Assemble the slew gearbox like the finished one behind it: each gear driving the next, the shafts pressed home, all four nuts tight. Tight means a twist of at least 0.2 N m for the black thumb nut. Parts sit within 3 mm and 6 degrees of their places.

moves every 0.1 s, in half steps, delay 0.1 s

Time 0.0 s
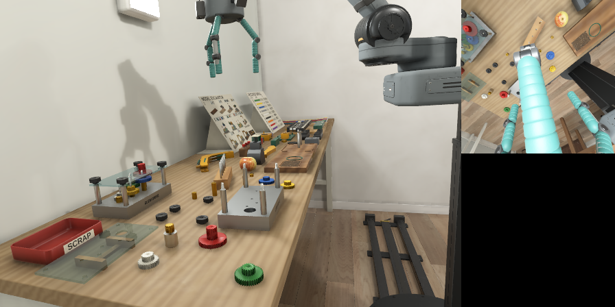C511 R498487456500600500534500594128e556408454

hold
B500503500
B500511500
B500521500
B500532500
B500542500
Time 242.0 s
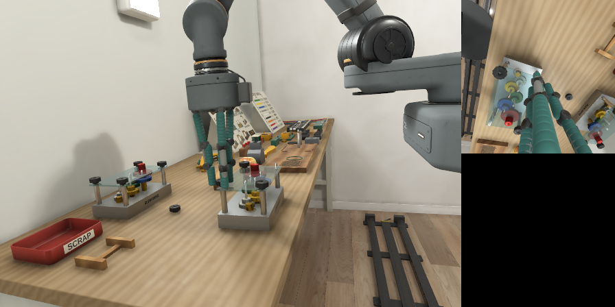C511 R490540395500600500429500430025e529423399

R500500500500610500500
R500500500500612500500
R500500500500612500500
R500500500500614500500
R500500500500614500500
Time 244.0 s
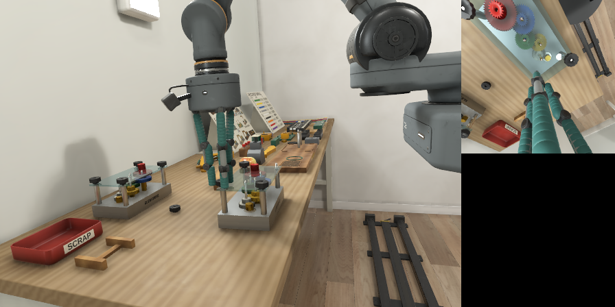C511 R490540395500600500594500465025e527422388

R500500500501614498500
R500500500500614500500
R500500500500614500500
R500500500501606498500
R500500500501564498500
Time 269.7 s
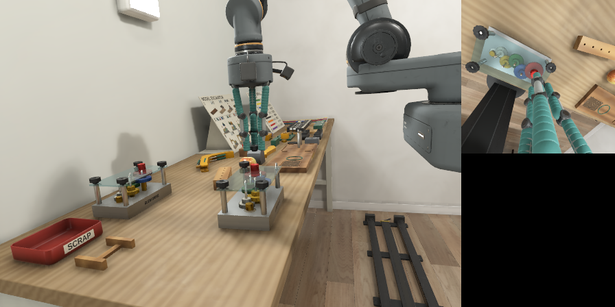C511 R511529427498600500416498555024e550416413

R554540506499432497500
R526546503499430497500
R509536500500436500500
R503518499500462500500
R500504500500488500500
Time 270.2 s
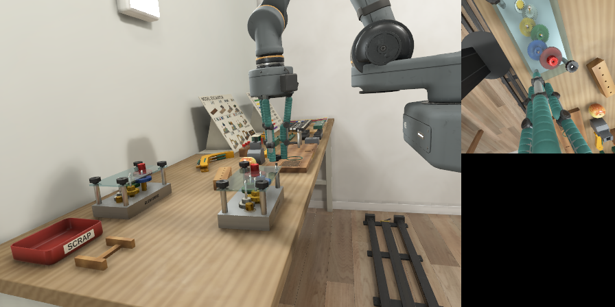C511 R521538428500600500400500496024e554416418

hold
hold
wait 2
R500502500
R500506500
R500506500
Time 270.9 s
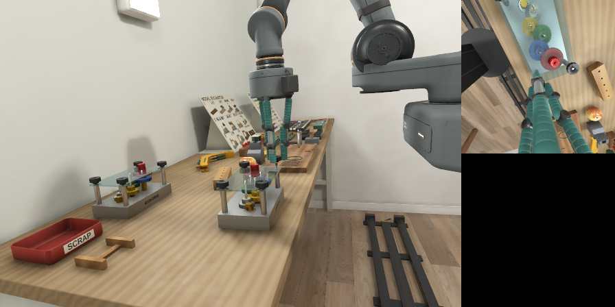C511 R521538428500600499400500494024e554416418

R500506500
hold
R500504500
hold
hold
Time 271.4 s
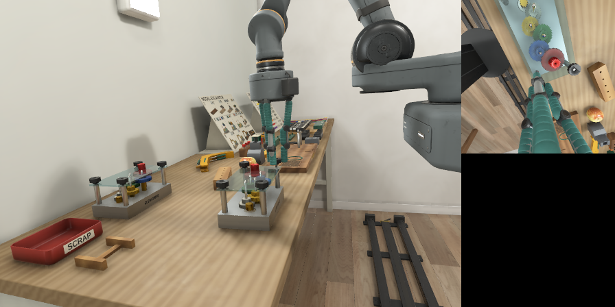C511 R521539428500600499400500494024e552417419

hold
R500504500
R500508500
R500506500
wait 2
R500500500
hold
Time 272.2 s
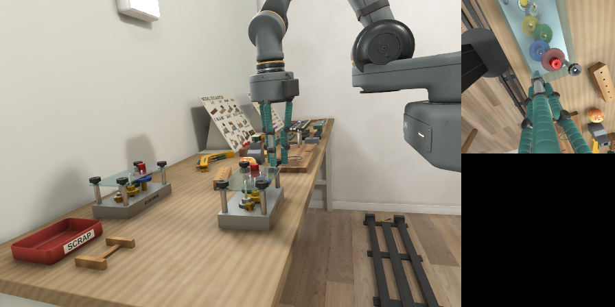C511 R521540428500600500400500494024e552417419

hold
hold
R500502500500544500504
R500504500500590500500
R500506500501606498500
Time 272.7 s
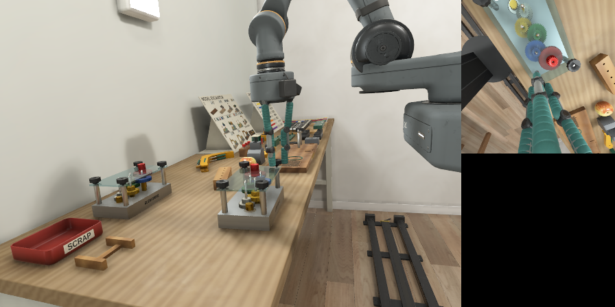C511 R521540428500600500402500517024e552417418

R500506500501608498500
R500506500500608500500
R500504500500608500500
R500504500500608500500
R500506500500608500500
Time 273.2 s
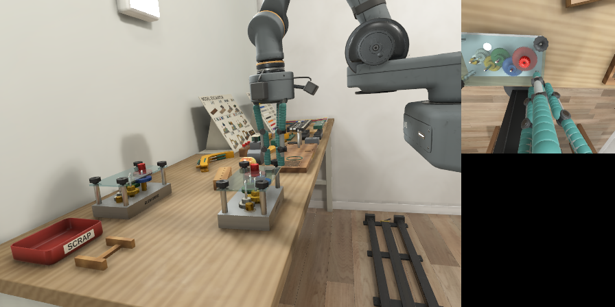C511 R521540428500600500464500593024e549416416

R500504500500608500500
R500504500500608500500
R500504500500608500500
R500504500500608500500
R500506500500608500500
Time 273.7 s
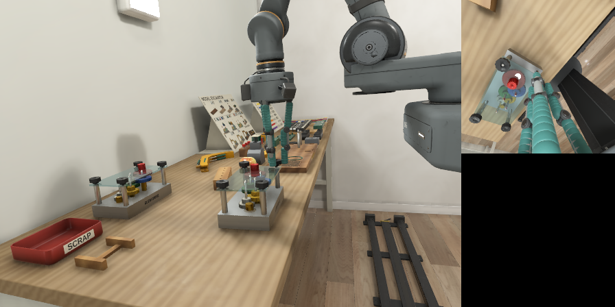C511 R521540428500600500561500579024e548416413

R500506500500608500500
R500504500500608500500
R500504500500608500500
R500506500500608500500
R500506500500608500500
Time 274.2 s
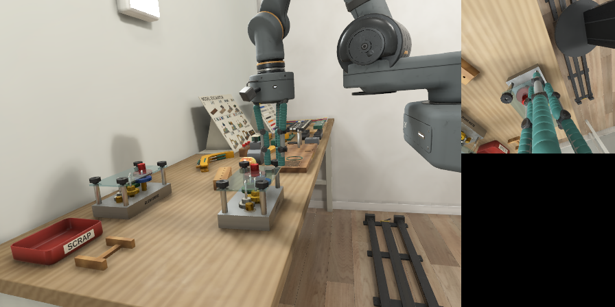C511 R521540428500600500598500478024e545417409

R500506500500608500500
R500506500500608500500e486508479
R500506500501608498500
R500506500501608498500
R500506500500606500500
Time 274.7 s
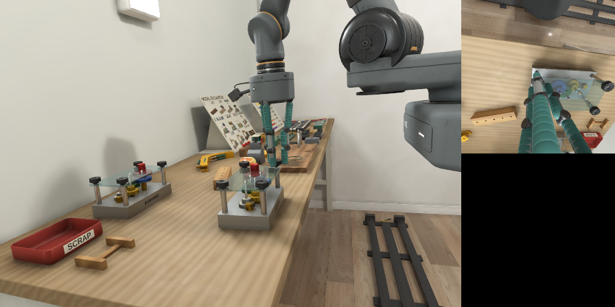C511 R521540428500600500541500409024e544418405

R500506500500600500500
R500504500500562500500
R500504500500522500500
hold
hold
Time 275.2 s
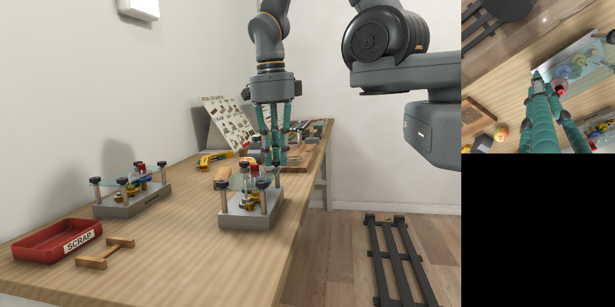C511 R521540428500600500485500401024e543418403

R500504500500500500510
R500502500500492500508
R500502500500452500500
R502500501500410500500
R502500501500392500500
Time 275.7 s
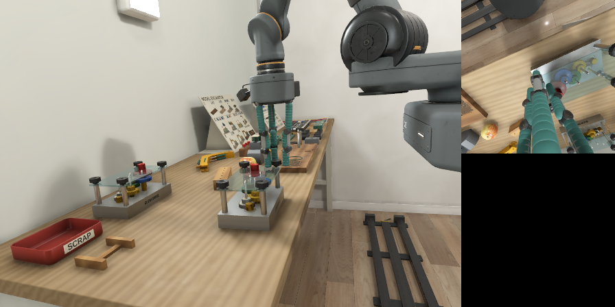C511 R521540428500600500510500401032e543418403

R500500500500390500500
R500500500500388500500e502500501
R499500502500388500500
R498500499500390500500e500500500
R500500500498390499500e499502497
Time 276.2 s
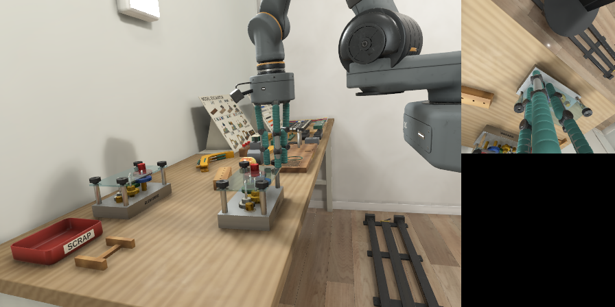C511 R521540428500600501592500461032e544418405

R500500500498388499500
R500500500500388500500e500500500
R502500501500388500500
R500500500500388500500e499500502
R499500502500390500500
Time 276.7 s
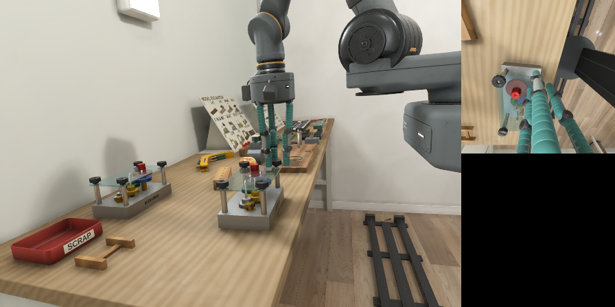C511 R521540428500600501578500562032e544418405

R500500500498390499500e499500502
R500500500498388499500
R500500500500388500500e500500500
R500500500500390500500
R501500498500390500500e500500500
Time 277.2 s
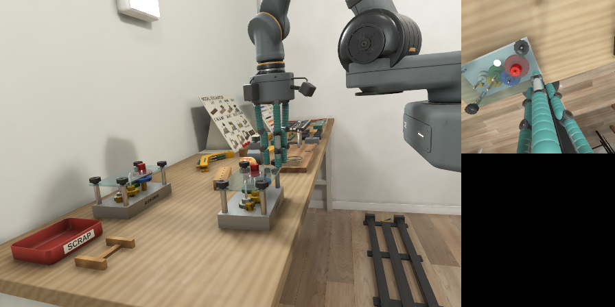C511 R521540428500600500483500599032e544418405

R500500500500388500500
R500500500500388500500e499500502
R500500500500388500500
R500500500500390500500e499502502
R499500502500390500500
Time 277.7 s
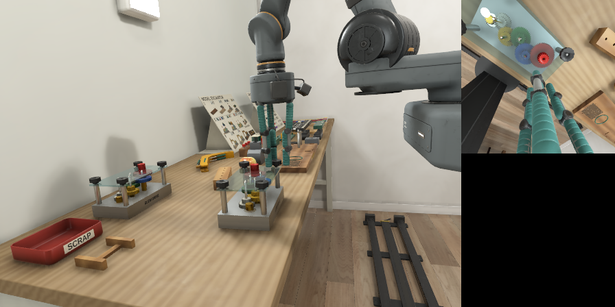C511 R521540428500600500405500532032e544417406

R500500500500396500487
R500500500500436500500
R500502500500478500500
hold
hold
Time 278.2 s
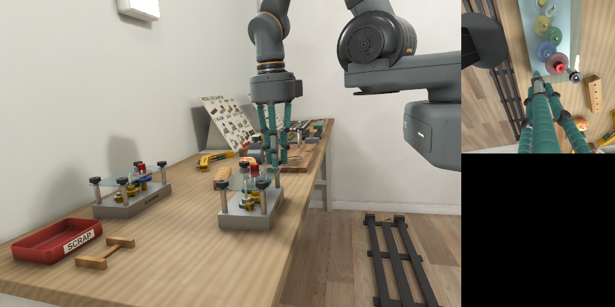C511 R521540428500600500404500472025e544417407

R500500500500502500492
R500500500500510500500
R500500500500550500500
R500500500500592500504
R500500500500610500500
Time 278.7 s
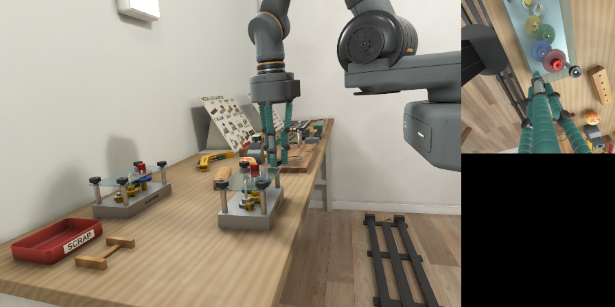C511 R521540428500600500400500498024e544417406

R500500500500614500500
R500500500500614500500
R502500501500614500500
R502500501500612500500
R502500501500612500500
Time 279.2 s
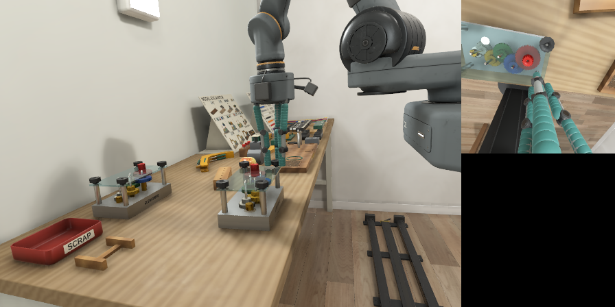C511 R521540428500600500452500588024e543418404

R502502501500614500500
R502502501500614500500
R502502501500614500500
R502500501500614500500
R502502501500614500500e500508487
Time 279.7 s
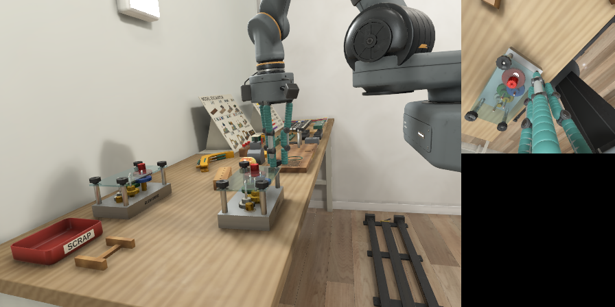C511 R521540428500600500556500583024e543419402

R502502501500612500500
R502502501500612500500
R502502501500614500500
R502502501500614500500
R502502501500614500500
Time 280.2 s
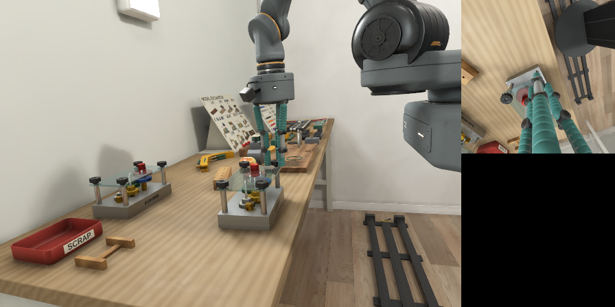C511 R521540428500600500599500488024e543421399

R502502501501614498500
R502502501501614498500
R502502501500614500500
R502502501500614500500
R502502501501612498500
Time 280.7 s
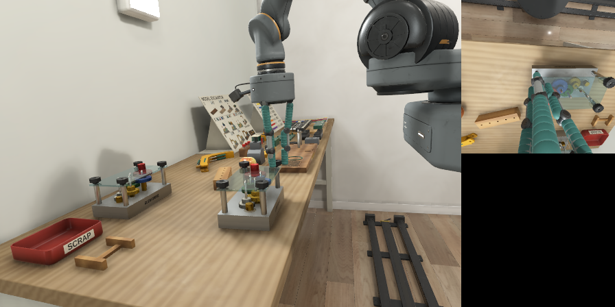C511 R521540428500600500535500406024e543422398

R502502501501614498500
R502502501500614500500
R502502501500606500500
R502502501501564498500
R502502501501522498500
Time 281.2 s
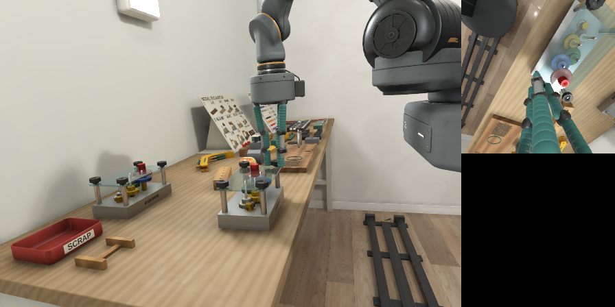C511 R521540428499600500439500421024e544422397

hold
hold
R500500500500500500500
hold
hold
hold
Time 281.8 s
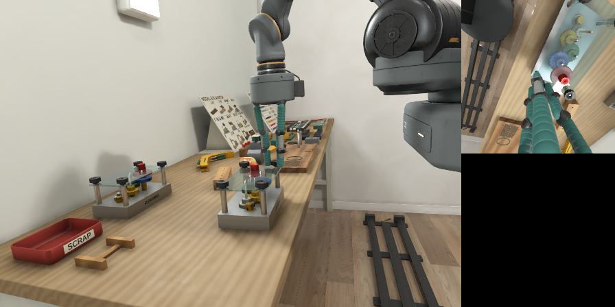C511 R521540428500600500435500424024e544423397

R500500500500498500510
R500500500500490500508
R500500500500452500500
R500500500500410500500
R500500500500392500500
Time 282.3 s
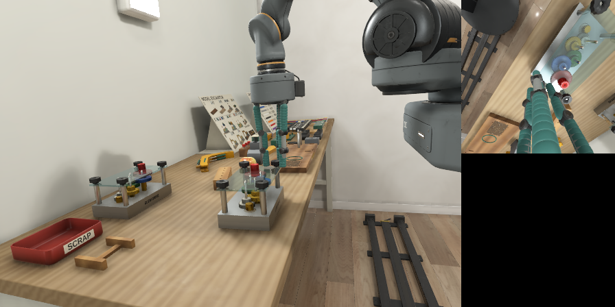C511 R521540428500600500457500410032e544422397

R500500500500388500500
R500500500500388500500
R500500500500390500500
R500500500500390500500
R500500500500388500500
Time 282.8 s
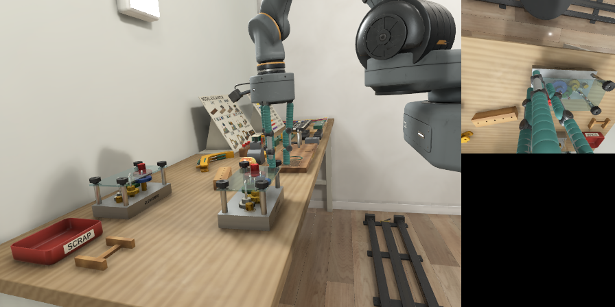C511 R521540428500600500558500419032e543421398

R500500500500388500500
R500500500500390500500
R500500500498390499500
R500500500498388499500
R500500500500388500500
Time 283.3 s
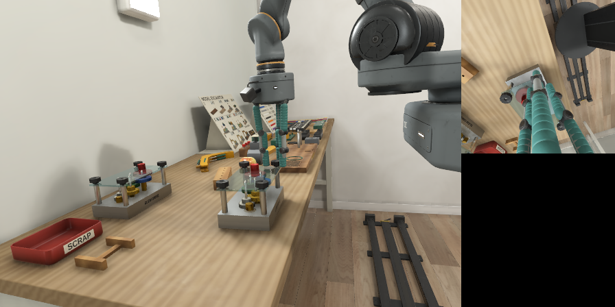C511 R521540428500600500599500512032e543420400

R500500500500390500500
R500500500498390499500
R499500502498388499500
R500500500499390502500
R501500498499390502500
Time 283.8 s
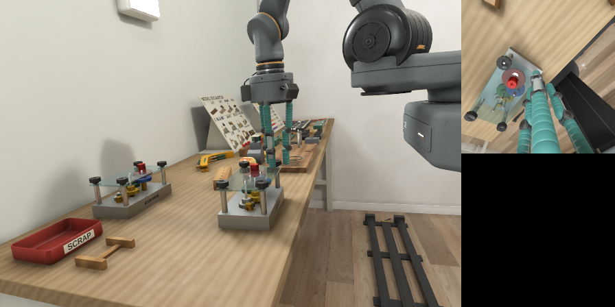C511 R521540428500600500537500593032e543419402

R500500500500388500500
R499500502500388500500e498500504
R500502500498390499500
R501500498500390500500
R500500500500388500500
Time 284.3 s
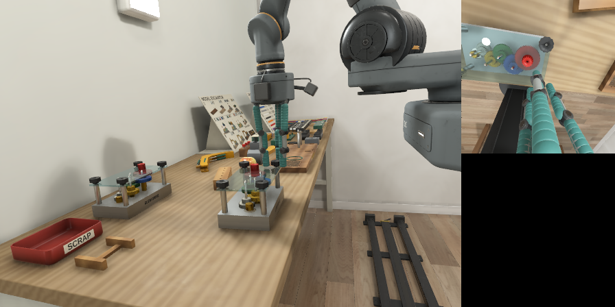C511 R521540428500600500436500577032e543418404

R500500500500388500500
R500500500500390500500
R500500500500398500486
R500500500500436500500
hold
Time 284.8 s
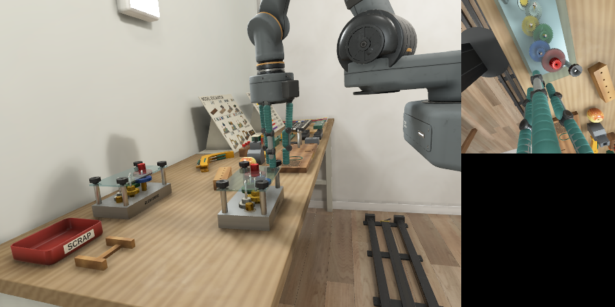C511 R521540428500600500401500488031e544417407

R500500500500498500500
hold
hold
R500500500500508500492
R500500500500550500500
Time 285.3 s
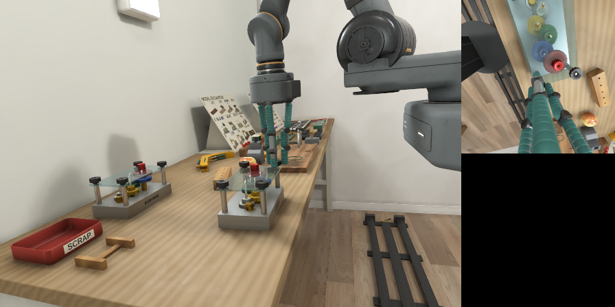C511 R521540428500600500401500485025e544417407

R500500500500592500500
R500500500500610500500
R500500500500614500500
R500500500500614500500
R500500500500612500500
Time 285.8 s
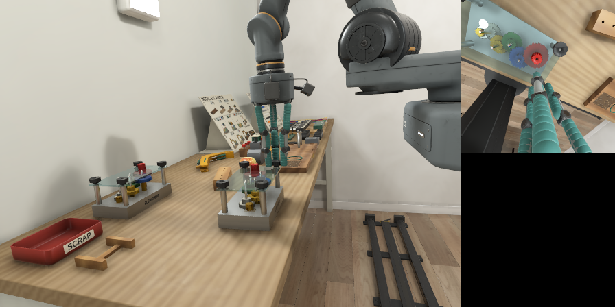C511 R521540428500600500428500569025e543417405

R500500500500612500500
R500500500500614500500
R500500500500614500500
R500500500500614500500
R500500500500614500500
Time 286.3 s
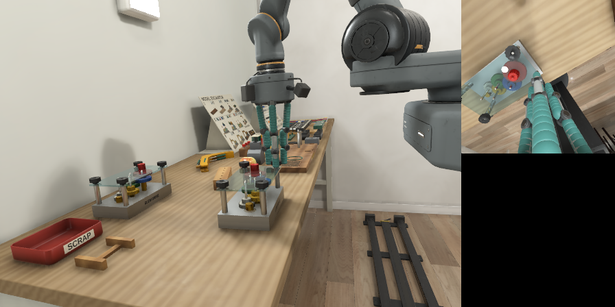C511 R521540428500600500528500596025e543418403

R500500500500612500500
R500500500500612500500
R500500500500614500500e501508485
R500500500500614500500
R500500500501614498500
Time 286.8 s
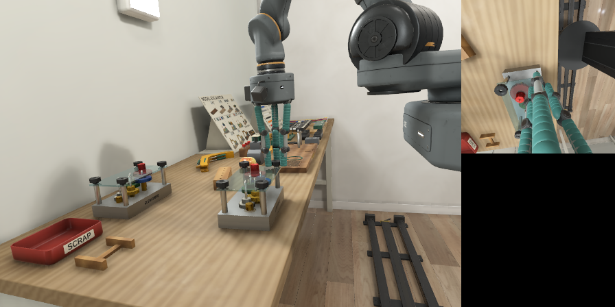C511 R521540428500600500598500520025e543420400

R500500500501614498500
R500500500500612500500
R500500500502614501500
R500500500502614501500
R500500500500614500500
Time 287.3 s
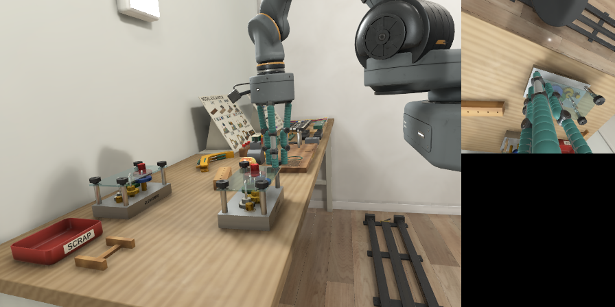C511 R521540428500600500562500422025e543421399

R500500500500614500500
R500500500500614500500
R500500500500614500500
R500500500500612500500
R500500500500606500500
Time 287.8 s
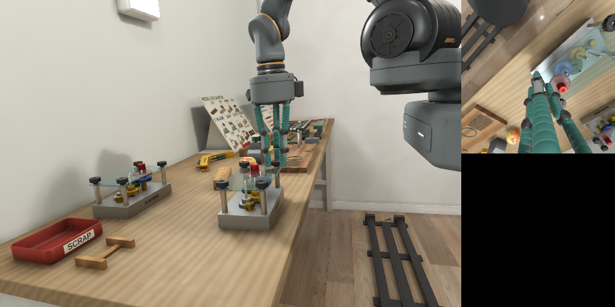C511 R521540428500600500459500409025e543422397

R500500500500566500500
R500500500500522500500
hold
hold
R500500500500500500510
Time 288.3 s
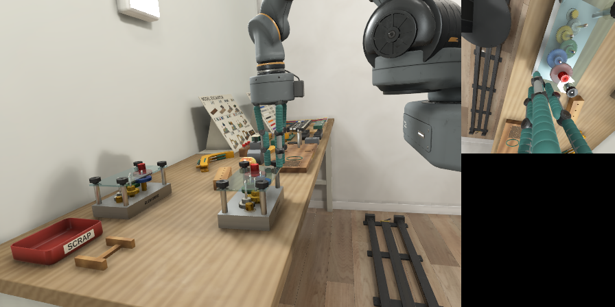C511 R521540428500600500427500432025e544423397

R500500500500500500507
hold
hold
R500500500500492500500
R500500500500450500500
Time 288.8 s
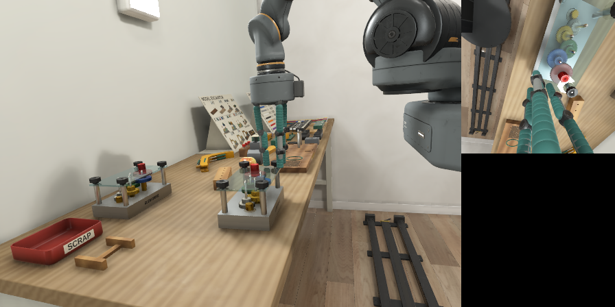C511 R521540428500600500427500432032e544423397

R500500500500408500500
R500500500500390500500
R500500500500386500500
R500500500500386500500
R500500500500386500500
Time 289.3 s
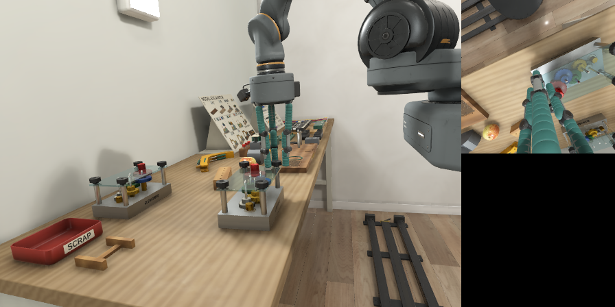C511 R521540428500600500509500400032e543422398

R500500500500386500500
R500500500500388500500
R500500500498388499500
R500500500498386499500e499502502
R500500500499386502500
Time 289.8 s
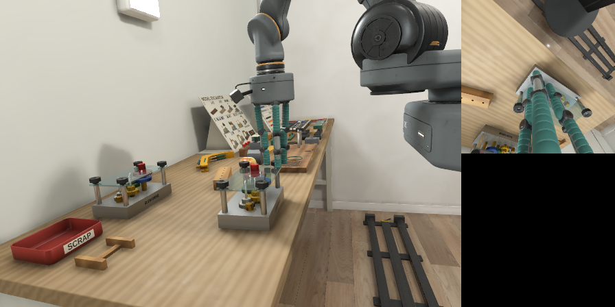C511 R521540428501600500593500462032e543420399

R501500498499386502500
R500500500500386500500
R499500502500388500500
R500500500500388500500
R500500500500386500500
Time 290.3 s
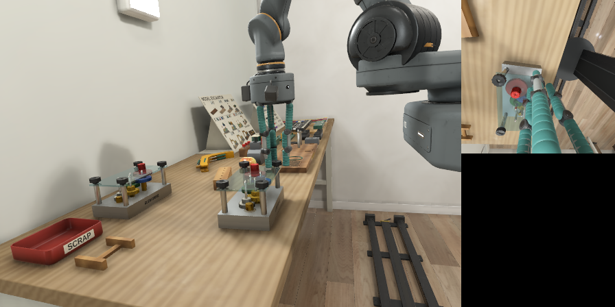C511 R521540428500600500576500565032e543420400

R500500500498386499500
R499500502498388499500
R500500500500386500500
R500500500500386500500
R500500500500386500500
